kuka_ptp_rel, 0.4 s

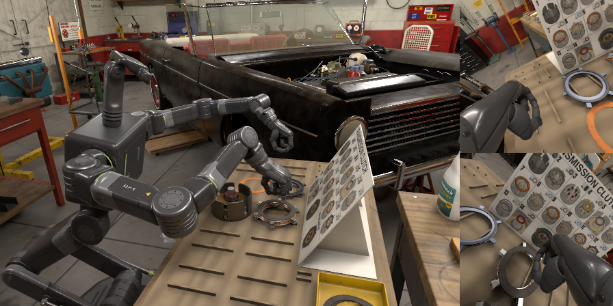R joints 98 27 -71 93 -127 90 -117, 623 -90 91, 1 1 -100, 100 -6 1, 0, tips 17 41 106, 19 51 107, 7 44 69, -10 41 61, -21 40 55. L joints 102 52 -77 84 85 -63 28, 648 250 93, -4 -25 -97, -99 16 0, 0, tips 17 -41 106, 20 -50 107, 7 -44 68, -10 -42 60, -22 -41 54. Torso joints 149. Base. Camera 589 -1014 642, -11 91 -40, 99 11 -3

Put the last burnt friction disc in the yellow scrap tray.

R: PTP_REL {A1 0.82, A2 -1.42, A3 -0.56, A4 -1.04, A5 -0.16, A6 1.07, A7 -0.19}
L: PTP_REL {A1 1.13, A2 1.86, A3 -1.16, A4 -1.42, A5 2.18, A6 0.34, A7 -3.64}
SET_torso({t1 -1.1})
